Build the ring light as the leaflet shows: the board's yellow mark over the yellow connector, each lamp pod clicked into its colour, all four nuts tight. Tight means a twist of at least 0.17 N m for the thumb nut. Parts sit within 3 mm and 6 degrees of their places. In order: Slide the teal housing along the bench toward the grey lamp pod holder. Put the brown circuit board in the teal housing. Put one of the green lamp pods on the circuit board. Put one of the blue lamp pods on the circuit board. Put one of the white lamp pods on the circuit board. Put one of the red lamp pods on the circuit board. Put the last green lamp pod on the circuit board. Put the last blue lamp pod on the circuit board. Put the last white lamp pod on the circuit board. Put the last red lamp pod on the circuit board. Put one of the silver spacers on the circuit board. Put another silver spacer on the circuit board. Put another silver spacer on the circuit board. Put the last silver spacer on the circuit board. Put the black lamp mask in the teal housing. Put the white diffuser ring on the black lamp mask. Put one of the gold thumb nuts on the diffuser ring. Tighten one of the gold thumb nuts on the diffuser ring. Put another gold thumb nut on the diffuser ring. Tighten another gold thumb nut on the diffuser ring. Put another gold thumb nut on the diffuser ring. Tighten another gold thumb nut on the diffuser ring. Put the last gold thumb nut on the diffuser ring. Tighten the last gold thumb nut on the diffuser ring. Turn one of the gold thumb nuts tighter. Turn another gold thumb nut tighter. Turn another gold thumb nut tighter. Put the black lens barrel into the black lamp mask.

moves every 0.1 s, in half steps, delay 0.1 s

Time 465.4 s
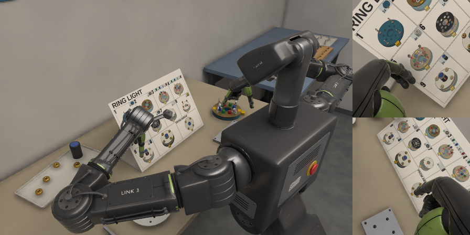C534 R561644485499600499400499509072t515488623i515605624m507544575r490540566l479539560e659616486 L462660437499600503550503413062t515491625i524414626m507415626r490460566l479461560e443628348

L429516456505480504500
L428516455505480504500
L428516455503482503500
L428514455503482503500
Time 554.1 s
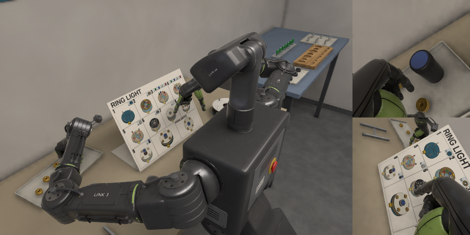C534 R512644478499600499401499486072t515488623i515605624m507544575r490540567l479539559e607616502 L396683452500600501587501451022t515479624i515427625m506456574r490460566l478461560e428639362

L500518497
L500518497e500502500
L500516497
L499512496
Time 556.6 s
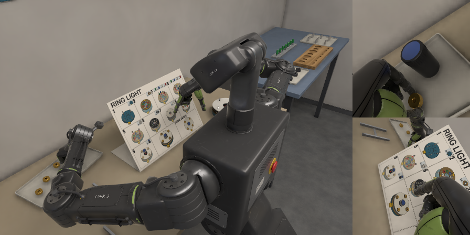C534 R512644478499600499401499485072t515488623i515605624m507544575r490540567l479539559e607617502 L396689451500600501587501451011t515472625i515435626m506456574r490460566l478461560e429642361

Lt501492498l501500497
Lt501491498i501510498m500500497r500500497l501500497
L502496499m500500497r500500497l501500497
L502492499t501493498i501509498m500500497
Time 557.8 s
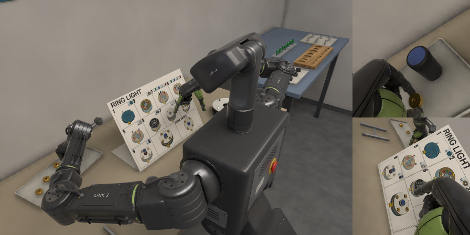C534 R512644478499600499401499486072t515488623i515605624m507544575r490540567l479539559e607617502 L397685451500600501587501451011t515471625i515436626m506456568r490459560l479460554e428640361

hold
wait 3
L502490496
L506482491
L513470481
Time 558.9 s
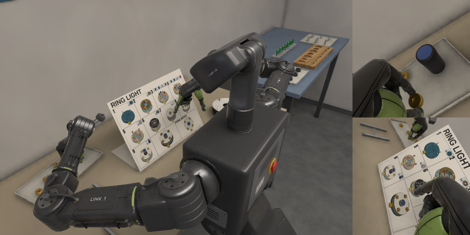C534 R512644478499600499401499485072t515488623i515605624m507544575r490540567l479539559e607617502 L403675444499600501587501450010t515471625i515436626m506456568r490459560l479460554e426637353

L536484461499526498500t500493498l500500501e494490448
L538492460499532498500t500492498i501507499
L541496458500534500500t500491497i501508498m500500499l500499500
L544496458500534500500t500493498i501508498r500500499l500499499
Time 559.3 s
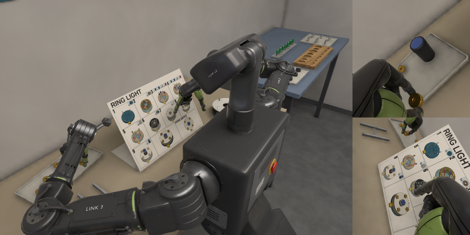C534 R512644478499600499401499486072t515488623i515605624m507544575r490540567l479539559e607617502 L411673436500600501576501435010t515471625i515436626m506456568r490458560l479460555e425636344

L544494458499534498500t500495498i501507498l500500499
L545494457499534498500t501495499r499500500l500501500
L545494457502532499500t501493498m500500501r500500501
L544496458502532499500t501493499i501505499
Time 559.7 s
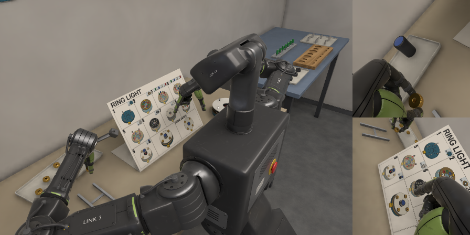C534 R512644478499600499401499486072t515488623i515605624m507544575r490540567l479539559e607617502 L421673427500600501556501417011t515472624i515437626m506456567r490459559l478460554e426635332

L541498458499534498500e512486449
L544498458499534498500
L545498457500534500500
L544500455500532500500
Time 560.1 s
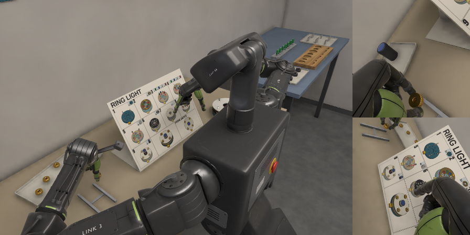C534 R512644478499600499401499485072t515488623i515605624m507544575r490540567l479539559e607616502 L430672418500600501534501406010t515471625i516436626m506456568r490459560l478460554e429633320

L542500456499532498500
L537498463500528497500
L531496472502522499500t501493498i501507498
L521496482500516500500t500494498i500507498
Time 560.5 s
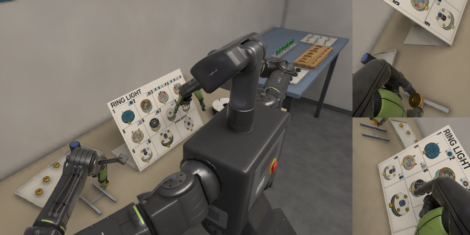C534 R512644478499600499401499485072t515488623i515605624m507544575r490540567l479539559e607616502 L439672409500600501512501401010t515471625i516436626m506456568r490459560l478460554e433631310

L513498488499510498500
Li500506499
Lt501494499l501500501
L500498500500500500500
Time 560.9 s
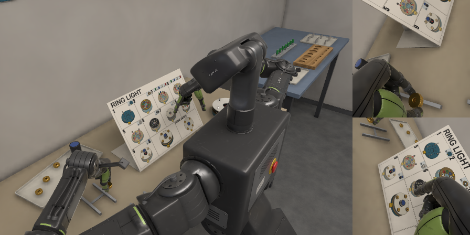C534 R512644478499600499401499486072t515488623i515605624m507544575r490540567l479539559e607616502 L441672407501600500505500400010t515471624i515436626m506456568r490459560l478460554e434630307

hold
hold
hold
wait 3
B497497498
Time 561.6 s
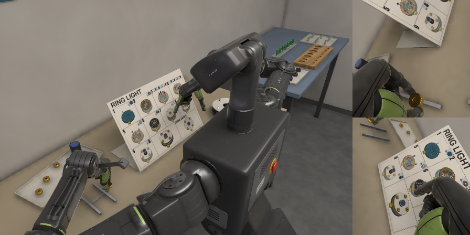C534 R512644478499600499401499486072t515488623i515605624m507544575r490540567l479539559e607616502 L441672407501600500505500400010t516471624i515436626m506456568r490458560l479460555e434630307

B489489492
B479477484
B470468478
B465463475
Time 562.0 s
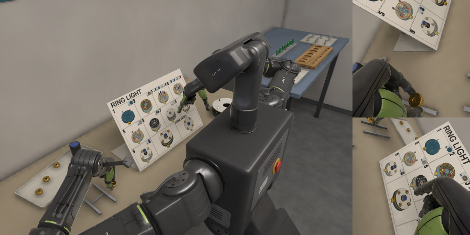C534 R519644479500600499401500488072t515488623i515605624m507544575r490540567l479539559e617616502 L447673410502600501503501400010t516471624i515436626m506456568r490458560l479460555e439630311

B465463475
B470468478
L490502498 B479478485
B491490492
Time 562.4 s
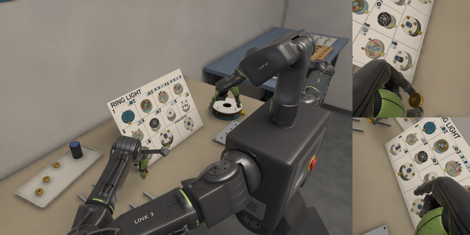C534 R551644485498600499400498495072t515488623i515605624m507544575r490540567l479539559e646616500 L473672421500600500495500400010t516471624i515436626m506456568r490458560l479460555e455630322

B499495497
Lt499495499i501507498 B502490495
B502479490
B501468485
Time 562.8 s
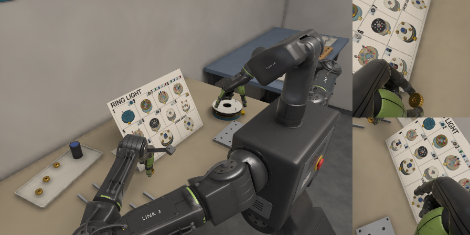C534 R554644486499600499400499497072t515488623i515605624m507544575r490540567l479539559e652616501 L476673424502600501494501400010t515471624i515436626m506456568r490458560l479460555e459630326

B501459482
B501452479
B501447476
B502443474
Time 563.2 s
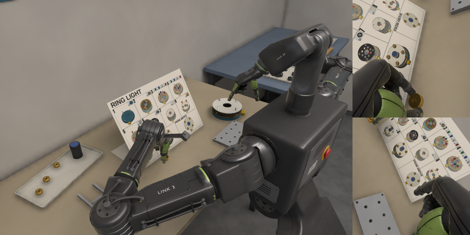C534 R573644500499600499400499503072t515488623i515605624m507544575r490540567l479539559e671616508 L491672443501600500488500401010t514471625i515437626m506456568r490458560l479460555e467630346

Lt501493499i501505499 B502441473
B502440472
B501440473
B501442474
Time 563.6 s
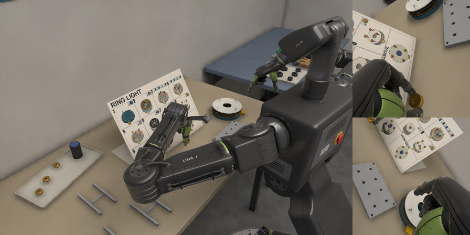C534 R599644519499600499401499511072t515488623i515605624m507544575r490540567l479539559e697616519 L513672468501600500480500402010t515471625i515436626m506456568r490458560l479460555e481630374

B501447476
B502453478
B502460482
B501468486
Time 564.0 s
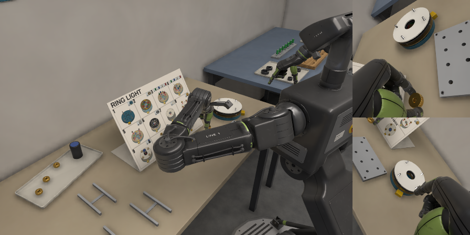C534 R626645535498600499402498518072t515488623i515605624m507544575r490540567l479539559e723616527 L536672491501600500473500404010t515471625i515436626m506456568r490458560l479460555e496630398

B501477489
B501487494
hold
hold
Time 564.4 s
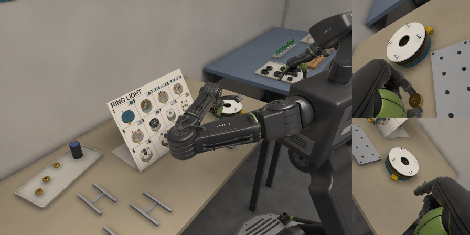C534 R638645541498600499402499522072t515488623i515605624m507544575r490540567l479539559e734616530 L547672500501600500469500405010t515471625i515436626m506456568r490458560l479460555e504630409

hold
hold
hold
hold
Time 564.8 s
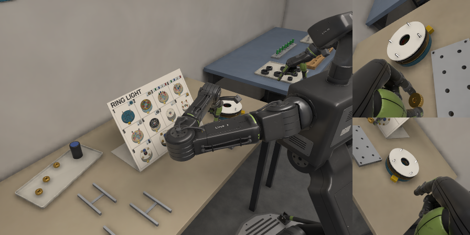C534 R637644540499600499402499522072t515488623i515605624m507544575r490540567l479539559e735616530 L545672499501600500470500405010t515471625i515436626m506456568r490458560l479460555e504630409

hold
hold
hold
hold
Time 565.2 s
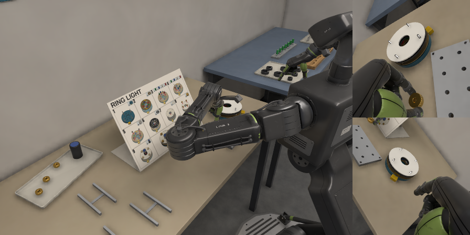C534 R637644541499600499402499522072t515488623i515605624m507544575r490540567l479539559e735616530 L546672500501600500469500405010t515471625i515436626m506456568r490458560l479460555e504630409

hold
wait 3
Lt502494498
hold
hold
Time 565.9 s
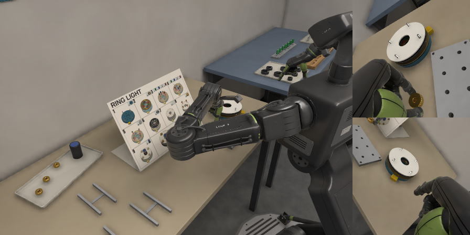C534 R637644541499600499402499522072t515488623i515605624m507544575r490540567l479539559e735616530 L546672500501600500470500405010t515471625i515436626m506456568r490458560l479460555e504630409

hold
hold
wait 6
Lt499495499i500506498
hold
